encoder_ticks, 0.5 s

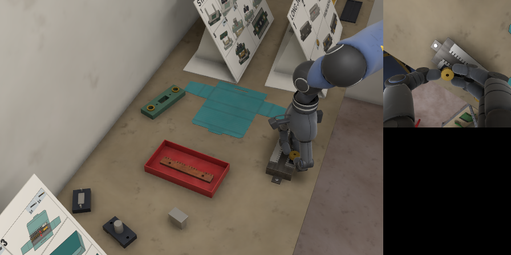R joints 152 36 -114 131 -69 47 -141, 492 -137 45, 0 0 -100, 81 -59 0, 21, tips 0 -24 159, 15 20 160, -15 19 160. Torso joints 237. Base. Camera 86 670 987, 50 -52 -69, -73 -69 -1
3781,2462,748,3539,1268,2579,442,21,0,-24,159,15,20,160,-15,19,160,237,0,0,2048

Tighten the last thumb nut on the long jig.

3781,2463,748,3539,1268,2579,442,1,0,-8,151,15,5,153,-15,5,154,237,0,0,2048
